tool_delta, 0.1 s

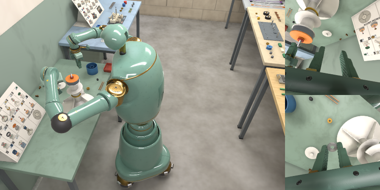R -450 1020 1389, 0 100 0, 57 0 -82, 22. L -523 918 1073, -27 77 58, -91 0 -42, 36. Base. Camera 1992, 0 69 73, 100 0 0

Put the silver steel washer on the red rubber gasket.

R479526473500500500494 L500500500 B500500500
